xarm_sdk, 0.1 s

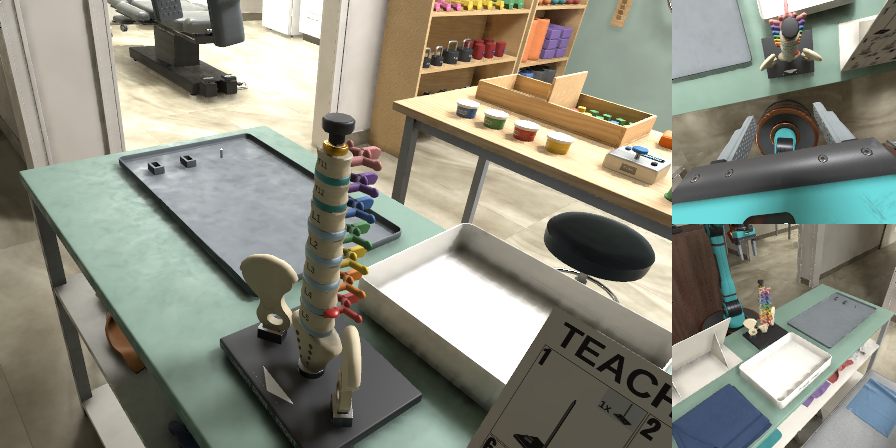R 497 -76 1201, 17 1 -99, 9 -100 0, 78. Camera 337 -446 1268, 56 65 -52, 79 -60 10
arm.set_servo_cartesian([497.0, -76.5, 1200.7, 179.9, -9.6, 5.0])
arm.set_gripper_position(605)

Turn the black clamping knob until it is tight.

arm.set_servo_cartesian([489.0, -75.3, 1204.2, 180.1, -9.9, 4.9])
